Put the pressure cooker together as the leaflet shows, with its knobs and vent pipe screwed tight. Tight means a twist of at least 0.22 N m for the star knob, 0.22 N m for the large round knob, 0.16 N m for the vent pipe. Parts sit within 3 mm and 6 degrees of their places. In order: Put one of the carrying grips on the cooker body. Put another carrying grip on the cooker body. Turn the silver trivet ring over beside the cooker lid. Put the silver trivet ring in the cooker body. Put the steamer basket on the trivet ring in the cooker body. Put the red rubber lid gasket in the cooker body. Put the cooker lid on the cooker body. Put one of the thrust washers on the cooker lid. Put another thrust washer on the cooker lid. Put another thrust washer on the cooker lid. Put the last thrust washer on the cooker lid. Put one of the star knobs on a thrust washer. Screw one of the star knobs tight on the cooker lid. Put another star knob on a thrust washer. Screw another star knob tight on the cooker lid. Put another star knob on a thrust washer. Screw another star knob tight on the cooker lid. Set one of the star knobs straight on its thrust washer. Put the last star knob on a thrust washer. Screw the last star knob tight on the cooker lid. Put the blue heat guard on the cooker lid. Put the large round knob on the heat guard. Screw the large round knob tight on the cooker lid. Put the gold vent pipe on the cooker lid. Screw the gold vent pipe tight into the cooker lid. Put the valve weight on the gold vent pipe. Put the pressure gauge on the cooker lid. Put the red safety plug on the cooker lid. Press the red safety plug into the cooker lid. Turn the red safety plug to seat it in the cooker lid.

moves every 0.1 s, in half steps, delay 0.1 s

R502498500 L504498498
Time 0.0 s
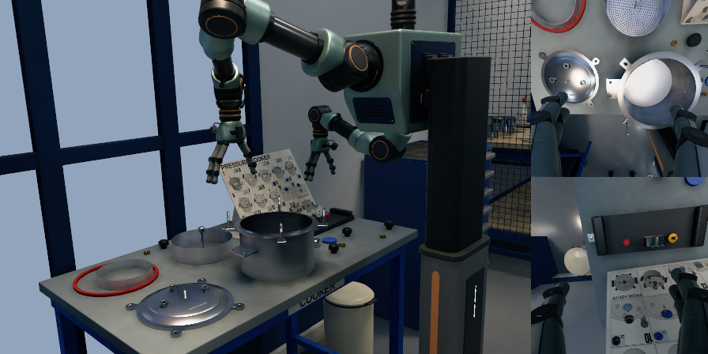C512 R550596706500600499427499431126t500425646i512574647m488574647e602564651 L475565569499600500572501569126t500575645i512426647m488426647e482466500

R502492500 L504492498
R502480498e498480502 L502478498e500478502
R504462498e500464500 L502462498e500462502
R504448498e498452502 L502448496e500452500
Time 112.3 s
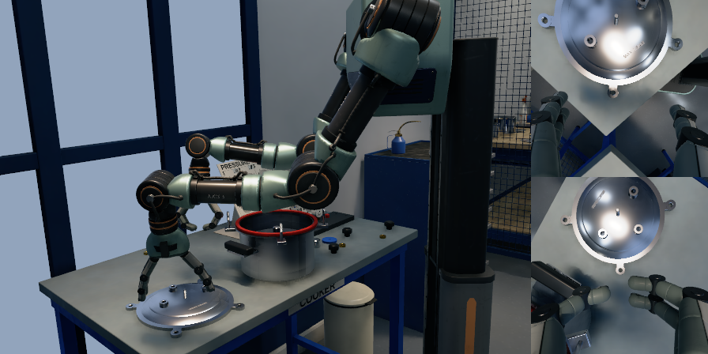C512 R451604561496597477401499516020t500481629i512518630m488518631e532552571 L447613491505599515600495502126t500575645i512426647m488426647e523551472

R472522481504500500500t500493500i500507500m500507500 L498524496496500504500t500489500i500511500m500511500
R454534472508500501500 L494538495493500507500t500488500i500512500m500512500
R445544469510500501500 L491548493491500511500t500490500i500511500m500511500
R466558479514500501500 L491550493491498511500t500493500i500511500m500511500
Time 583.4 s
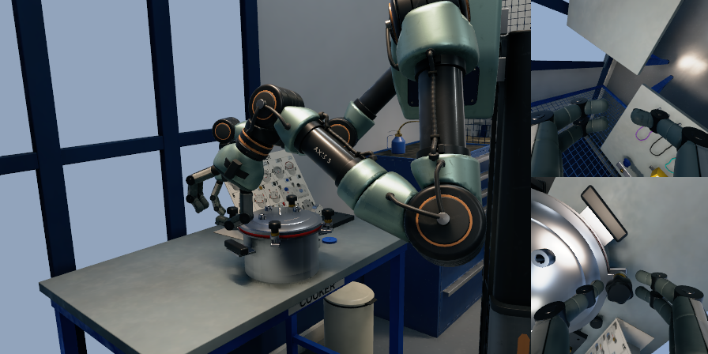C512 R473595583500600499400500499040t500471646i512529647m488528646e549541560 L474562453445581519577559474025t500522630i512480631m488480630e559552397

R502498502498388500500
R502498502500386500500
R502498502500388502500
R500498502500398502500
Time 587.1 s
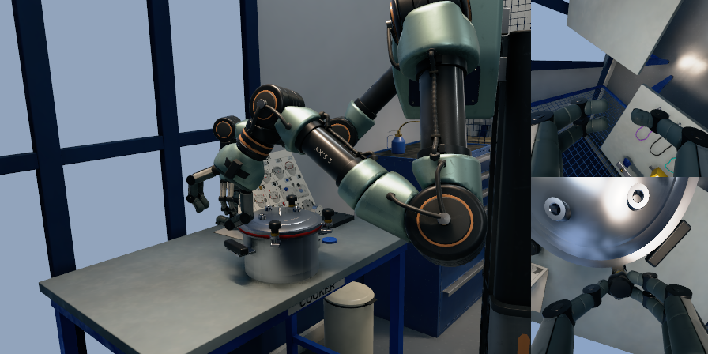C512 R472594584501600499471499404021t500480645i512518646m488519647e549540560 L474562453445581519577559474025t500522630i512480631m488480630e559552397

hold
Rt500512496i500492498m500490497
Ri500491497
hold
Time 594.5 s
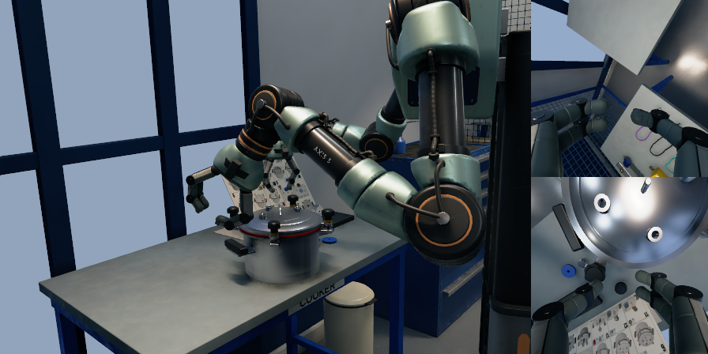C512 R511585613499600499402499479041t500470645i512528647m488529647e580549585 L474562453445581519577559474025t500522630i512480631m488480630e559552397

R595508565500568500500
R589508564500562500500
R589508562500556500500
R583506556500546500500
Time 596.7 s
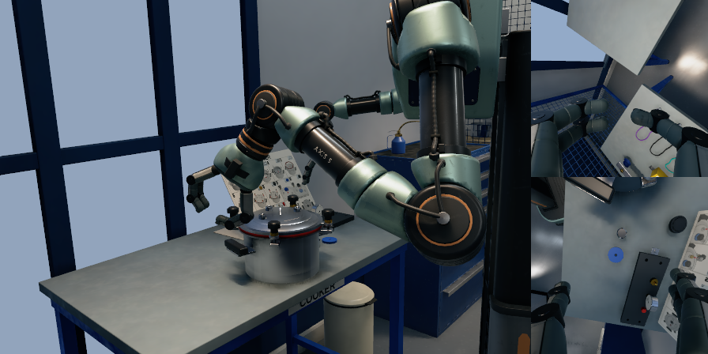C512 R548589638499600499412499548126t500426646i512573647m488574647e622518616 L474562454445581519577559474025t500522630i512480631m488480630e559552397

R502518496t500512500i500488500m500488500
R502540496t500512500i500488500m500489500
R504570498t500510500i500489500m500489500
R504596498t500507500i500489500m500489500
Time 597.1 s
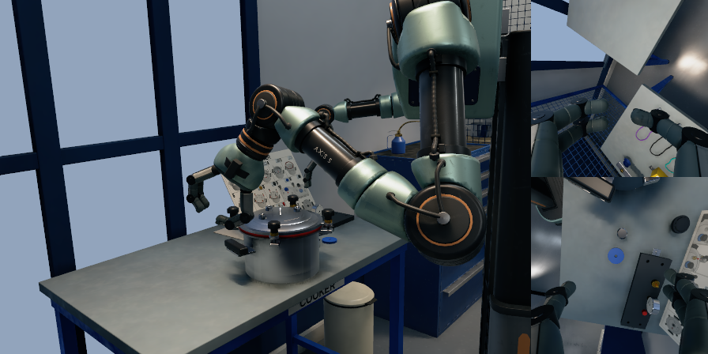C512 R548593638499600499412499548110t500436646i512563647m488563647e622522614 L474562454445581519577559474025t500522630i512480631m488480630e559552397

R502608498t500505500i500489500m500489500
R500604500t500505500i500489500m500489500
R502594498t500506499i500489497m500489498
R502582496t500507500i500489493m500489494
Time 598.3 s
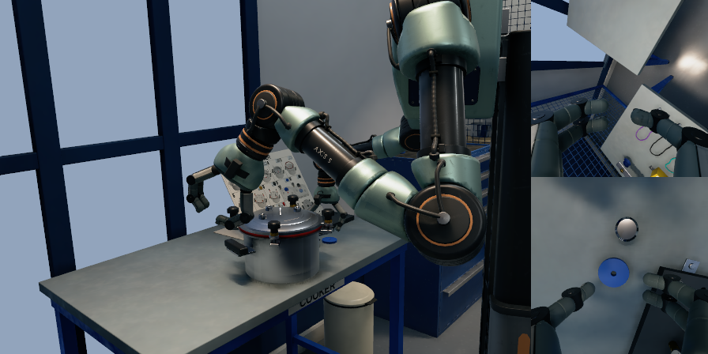C512 R548629638499600499412499548057t500461642i512535636m488535636e610544597 L474562454445581519577559474025t500522630i512480631m488480630e559552397

Rt500505496i500498500m500498500
R500498498t500500496i500502500m500502500
Ri500502500
hold
Rm500501500
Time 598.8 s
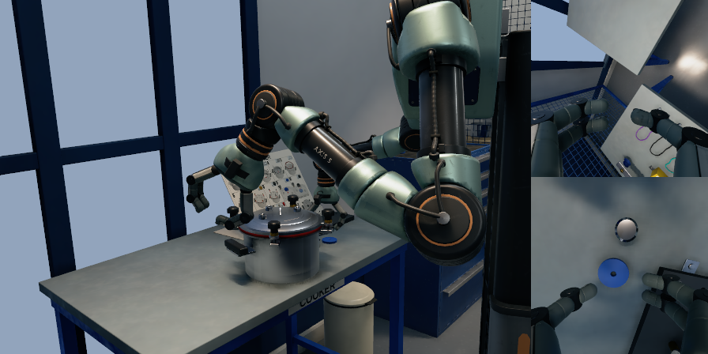C512 R548629638499600499412499548055t500463636i512535636m488535637e610544596 L474562454445581519577559474025t500522630i512480631m488480630e559552397

hold
R504504496
R511516493
R515530489
R513542489
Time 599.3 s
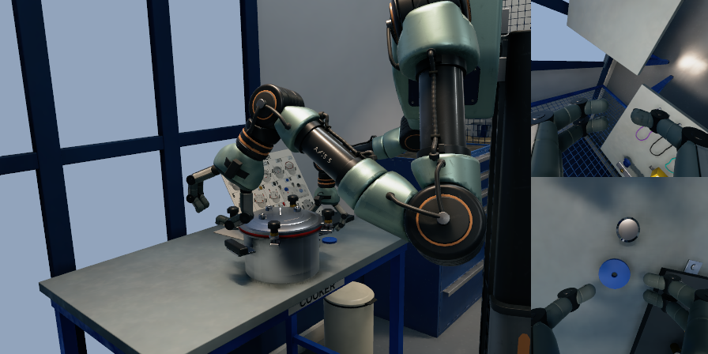C512 R549631638499600499412500548056t500462636i512536636m488536637e610544596 L474562454445581519577559474025t500522630i512480631m488480630e559552397

R507540493
R502530496
R500516498
hold
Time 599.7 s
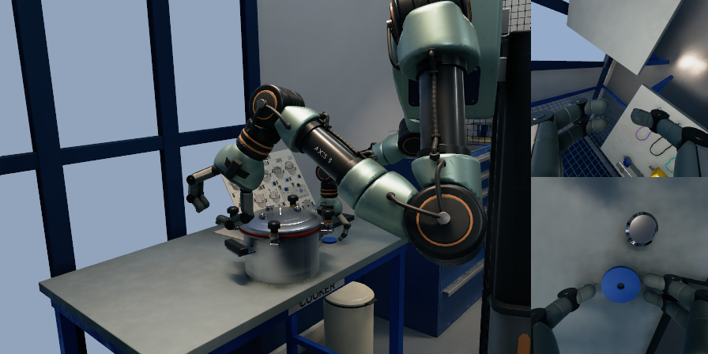C512 R550639636499600499413500548056t500462636i512536636m488536637e608547593 L474562454445581519577559474025t500522630i512480631m488480630e559552397

hold
hold
R502500500t500509494i500492494m500492494
R502502500t500512494i500489494m500488494
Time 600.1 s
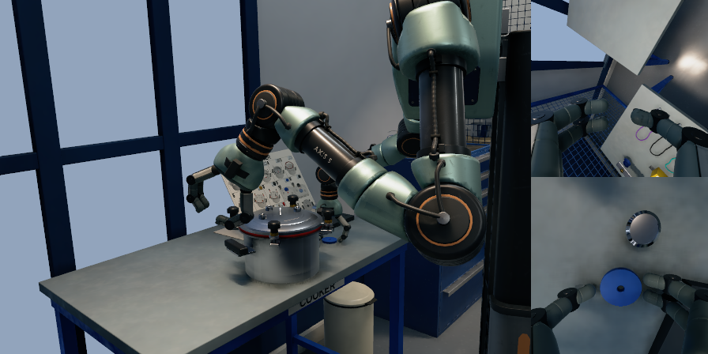C512 R550640636499600499412499548056t500463635i512536636m488536637e607547593 L474562454445581519577559474025t500522630i512480631m488480630e559552397

R500504500t500501499i500501500m500501500
R500504500t500499501i500502502m500502502
hold
R502502500
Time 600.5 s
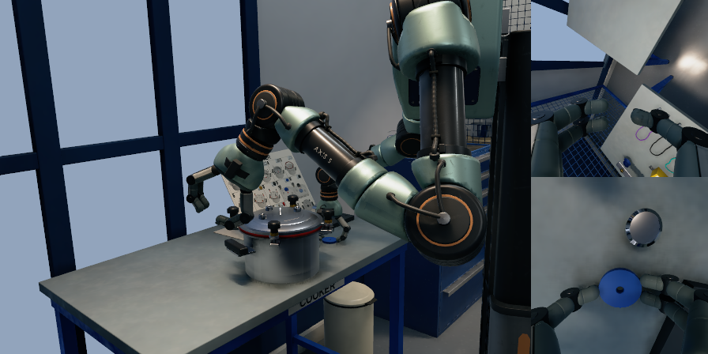C512 R550641636499600499412499548047t500468632i512532634m488532634e606547592 L474562453445581519577559474025t500522630i512480631m488480630e559552397

Rt500501499i500499499m500499499
R502502498
hold
Ri500499499m500499499
hold
Rt500502499
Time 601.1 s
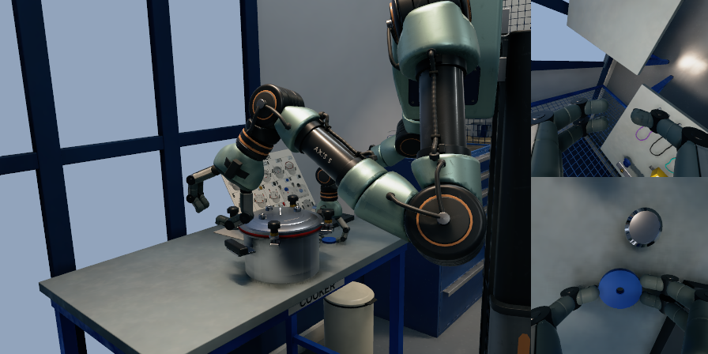C512 R550641636499600499412499548046t500468631i512531633m488531633e606547592 L474562454445581519577559474025t500522630i512480631m488480630e559552397

Ri500498499
Rt500503499m500498499
Ri500497499m500497499
Rt500503499
Rt500504499i500497499
hold
R502498500t500505497i500495497m500495497
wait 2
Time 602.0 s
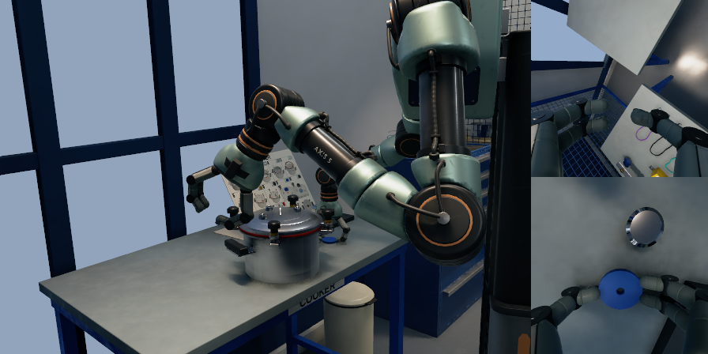C512 R550641636499600499412500548044t500469630i512530631m488530631e606548592 L474562454445581519577559474025t500522630i512480631m488480630e559552397

Rt500505498i500496499m500497499
hold
R502496498
R502486498
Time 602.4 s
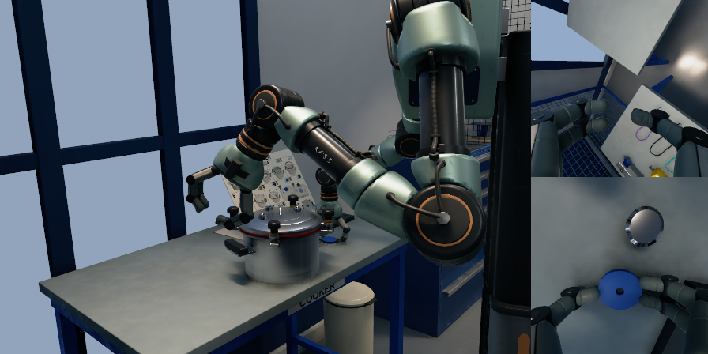C512 R550641636499600499412499548044t500469629i512530631m488530631e606547592 L474562454445581519577559474025t500522630i512480631m488480630e559552397

R502472496
R505454486502498500500t500507498i500495499m500495499
R508440473500496500500
R510426455500490500500
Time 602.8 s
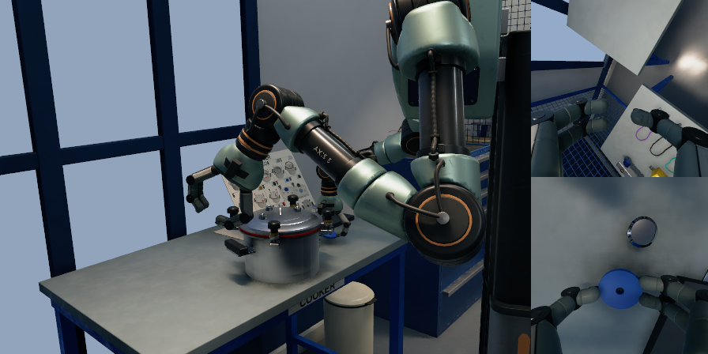C512 R551634635499600500412499548043t500469630i512530631m488530631e610546593 L474562454445581519577559474025t500522630i512480631m488480630e559552397

R514418439500484500500
R513412427500478500500
R511410423498476500500
R511412425498474500500
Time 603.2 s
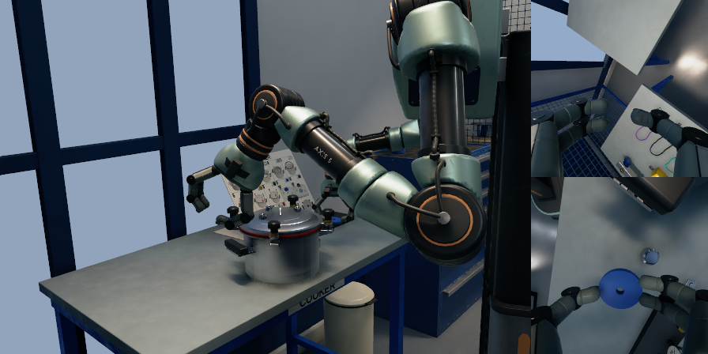C512 R553617622499600500407499536043t500469630i512530631m488530631e624540597 L474562454445581519577559474025t500522630i512480631m488480630e559552397

R513412425498474500500
R513414425498474500500
R513416427498478500500
R510428435498484500500
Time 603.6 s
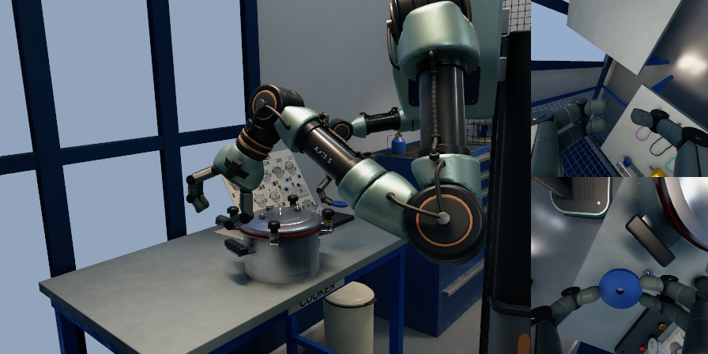C512 R555599606499600500402499518043t500469630i512530631m488530631e633528604 L474562454445581519577559474025t500522630i512480631m488480630e559552397

R509438445498488500500
R508452459
R508466473
R505484488
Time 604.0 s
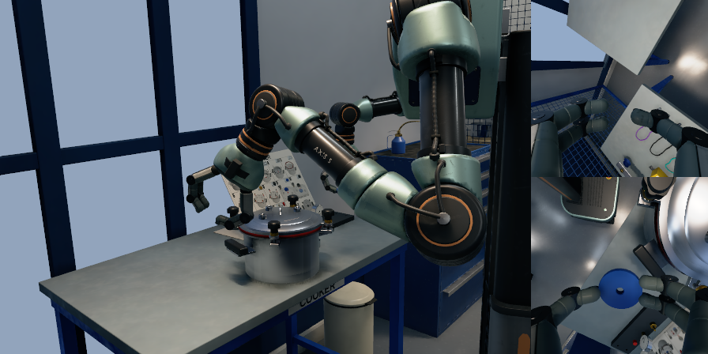C512 R557588596498600499401499511043t500469630i512530631m488530631e633517612 L474562454445581519577559474025t500522630i512480631m488480630e559552397

R502494496500498500500
hold
hold
hold
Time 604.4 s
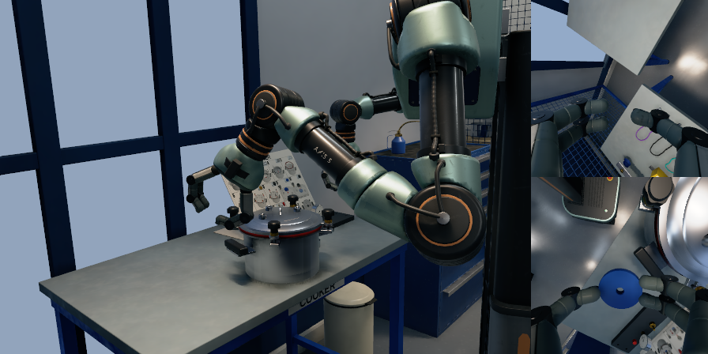C512 R557586595499600499401499511043t500469630i512530631m488530631e633515613 L474562454445581519577559474025t500522630i512480631m488480630e559552397

B508503505
B522509512
Rt500507497m500496500 B537516520
B546521526
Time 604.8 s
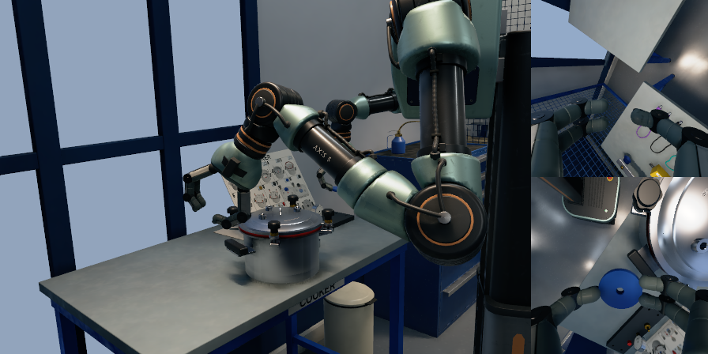C512 R551586594498600499400498508043t500469630i512530631m488530631e627515614 L471561451443580518577559476025t500522630i512480631m488480630e556552396

B550523529
R488500495500500498500 B549522528
B543519524
B529513517
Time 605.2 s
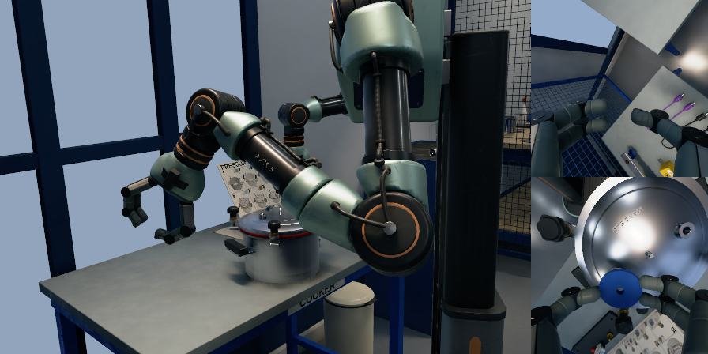C512 R516587586500600499400500500043t500470630i512530631m488530631e594515612 L447563437444581513579558482025t500522630i512480631m488480630e541552390

B514506509
hold
hold
hold
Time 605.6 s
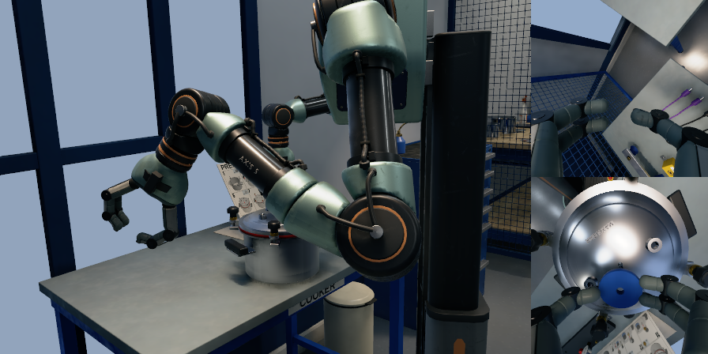C512 R509586583499600499400499498043t500470630i512530631m488530632e581513612 L445562433443581512579559484025t500522630i512480631m488480630e536551386

hold
hold
hold
hold
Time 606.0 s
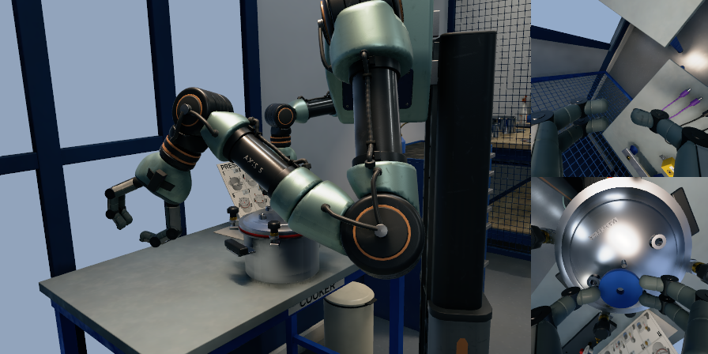C512 R509587584499600499400499498043t500470630i512530631m488530632e582515612 L444562433443581512580558484025t500522630i512480631m488480630e536552388

hold
hold
hold
R504502500
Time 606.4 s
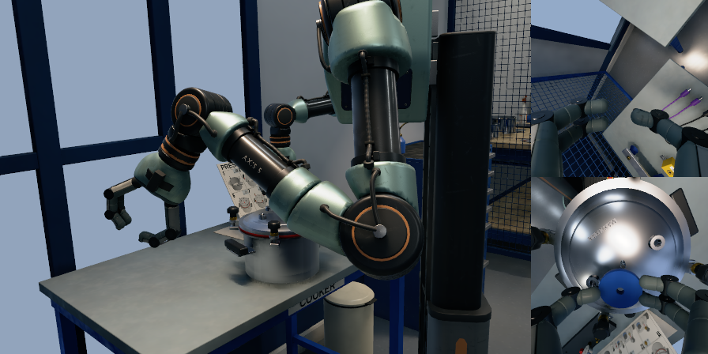C512 R509586584499600499400499498043t500470630i512530631m488530632e582515612 L445562433443581512579559484025t500522630i512480631m488480630e536552387

R506506501
R506508499
R504508498
R504504498
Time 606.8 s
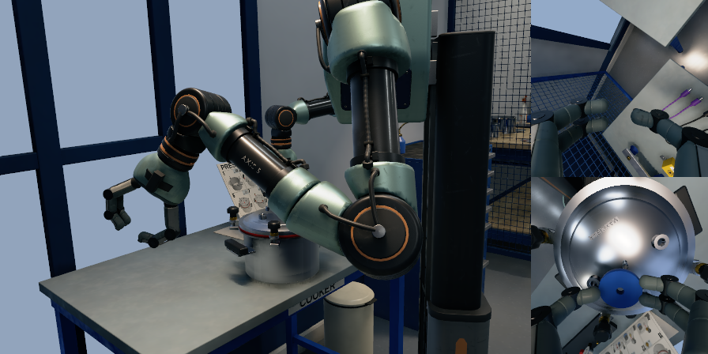C512 R510588584499600499400499498043t500470630i512530631m488530632e582514612 L444562433443581512580558484025t500522630i512480631m488480630e536552388

hold
R502498498
hold
hold
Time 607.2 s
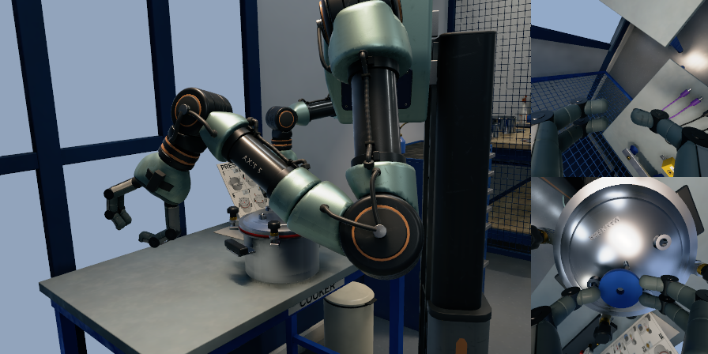C512 R510589584499600499400499498043t500470630i512530631m488530632e583516611 L444562433443581512579559484025t500522630i512480631m488480630e536552388

R497502492504500496500
R493504483507500493500
R492504473507500491500
R494506477507500491500
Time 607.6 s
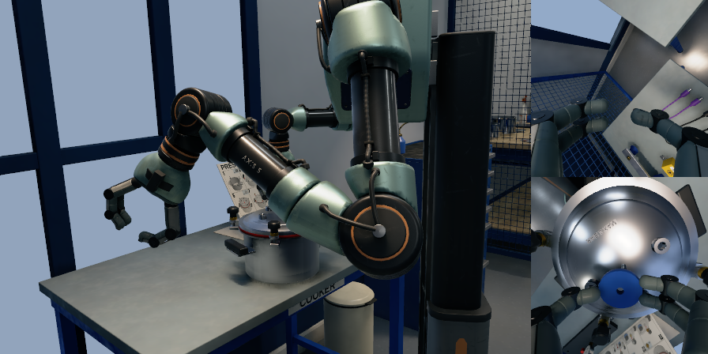C512 R509589583502600501400502498043t500470630i512530631m488530632e584528602 L444562433443581512579559484025t500522630i512480631m488480630e536552388

R494512481507500493500
R497512490i500496500
R502508496
R504506500
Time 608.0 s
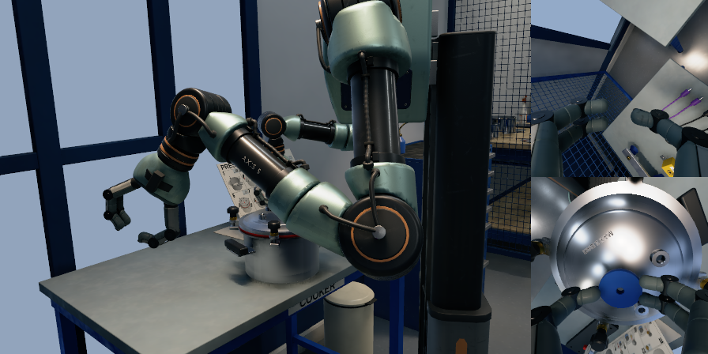C512 R508592579507600505400507498043t500470630i512530631m488530632e581545586 L444562433443581512579559484025t500522630i512480631m488480630e536552388

R504508500
R502512500
R502514498t500507497i500495499m500494497
R502514498t500505498i500494497
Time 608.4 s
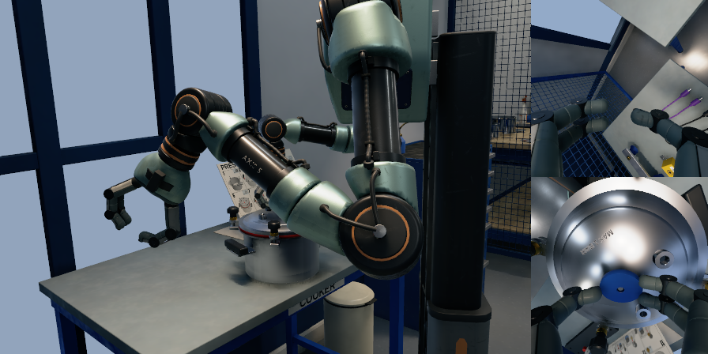C512 R508594580507600505400507498041t500471629i512529632m488529632e581546584 L444562433443581512579559484025t500522630i512480631m488480630e536552388

R502516498t500505499
R504516498m500496499
R508516499m500496500
R508510501t500501500i500497500
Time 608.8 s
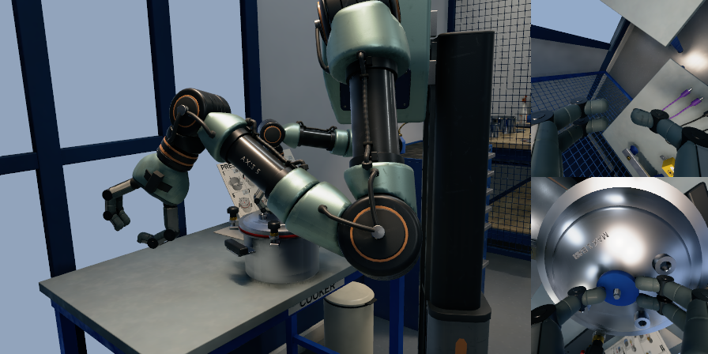C512 R507597579506600505400506498032t500476628i512525629m488527630e582548581 L444562433443581512580558484025t500522630i512480631m488480630e536552388

Rt500502500m500495499
Ri500497500m500495499
hold
hold
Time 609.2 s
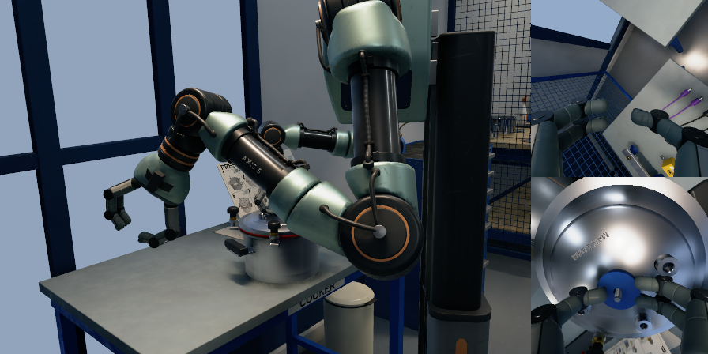C512 R507598579506600505400506498029t500478627i512524630m488525630e582548580 L444562433443581512579559484025t500522630i512480631m488480630e536552387

Rt500500501m500497500
Rt500499501i500498500
Rt500498501i500499500m500498500
Rt500495503i500502502m500501502
Rt500490505i500508503m500506503
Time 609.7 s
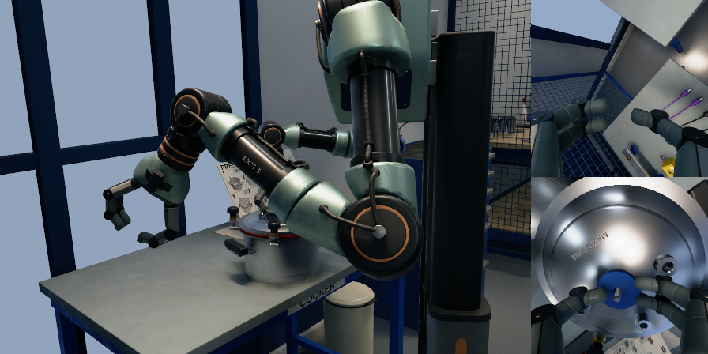C512 R507598579506600505400506498030t500478628i512524630m488526630e582548580 L444562433443581512579559484025t500522630i512480631m488480630e536552388

Rt500488505i500510504m500508504
Rm500506502
Rt500494502m500504501
hold
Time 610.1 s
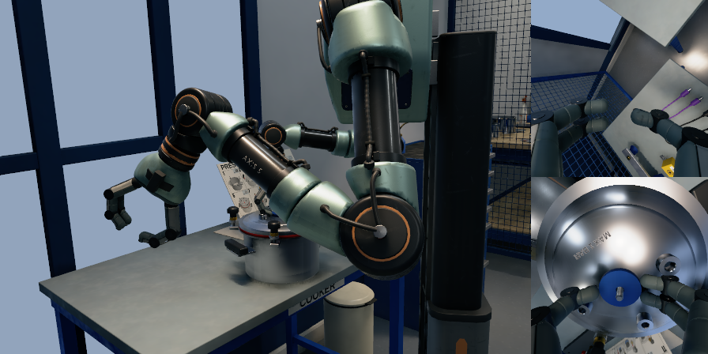C512 R508598579506600505400506498049t500466632i512532633m488533634e582548580 L445562433443581512579559484025t500522630i512480631m488480630e536552388

hold
R504500500
R506496501
R506488503498500500500t500500501
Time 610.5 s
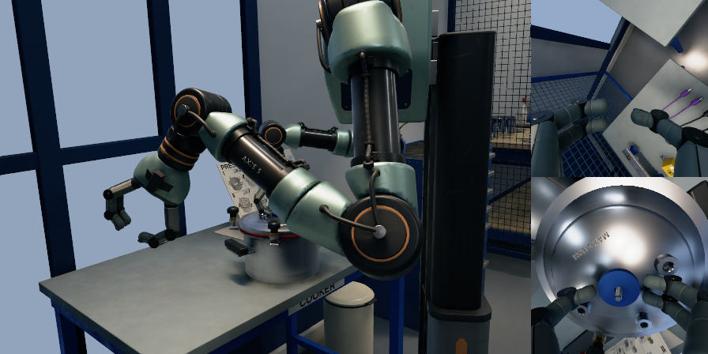C512 R508598579506600505400506498053t500464632i512535634m488535634e582548581 L444562433443581512579559484025t500522630i512480631m488480630e536552388

R504476504493500509500
R502466502489500515500
R504468498491500509500
R504476496
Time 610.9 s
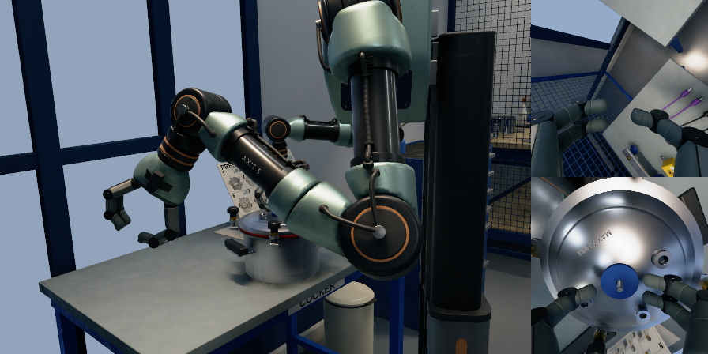C512 R508594580501600501400501498053t500464633i512535635m488535634e585538592 L444562433443581512579559484025t500522630i512480631m488480630e536552388

R502486496
hold
hold
hold
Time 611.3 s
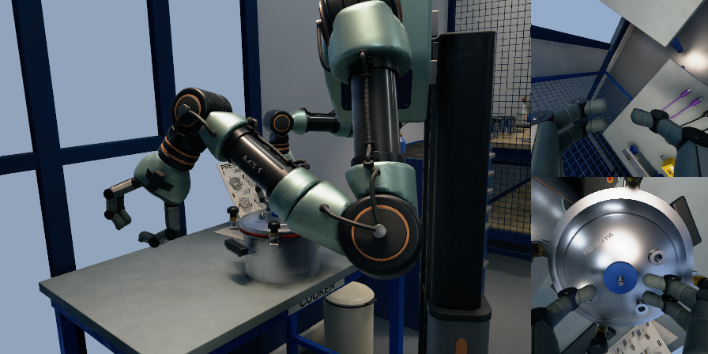C512 R508591579499600499400499498053t500464633i512535635m488535634e585534597 L444562433443581512579559484025t500522630i512480631m488480630e536552388

hold
R502498500
R500490504
R499480512
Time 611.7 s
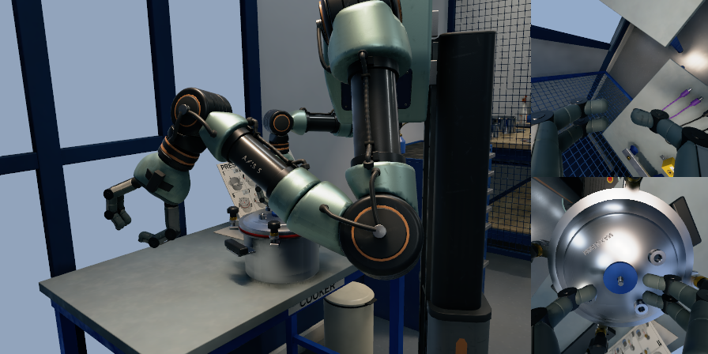C512 R508591579499600499400499498053t500464633i512535635m488535634e584534597 L444562433443581512579559484025t500522630i512480631m488480630e536552388

R495482532500496500500
R491492551498492500500
R485496573498486500500
R484498591500480500500
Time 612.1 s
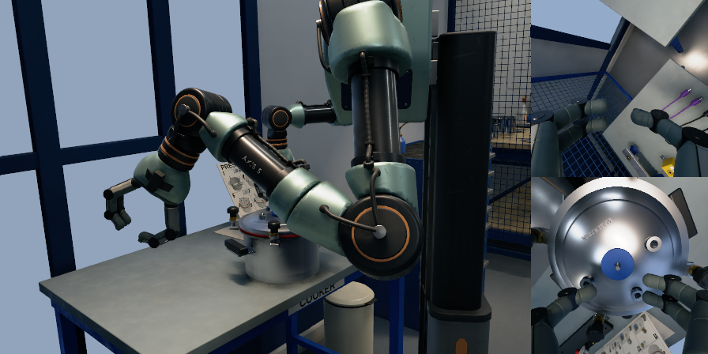C512 R507588586500600499400500495053t500464633i512535635m488535634e582522608 L444562433443581512579559484025t500522630i512480631m488480630e536552388

R483500603496472498500
R482500607494468495500
R482498607494466499500
R484502607498464504500
